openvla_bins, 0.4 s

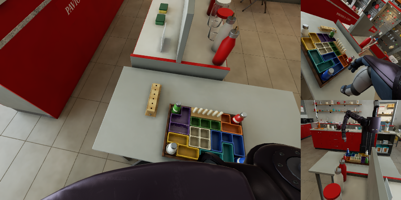R 436 212 419, 0 49 87, -15 -86 48, 45, tips 12 10 105, 20 67 106, 6 68 106, -9 34 55, -18 32 50. Base. Camera 701, 0 -48 -87

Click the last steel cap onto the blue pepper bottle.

131 132 131 129 129 128 142 128 128 128 128 128 128 128 128 128 128 128 128 128 128 128 128 128 128
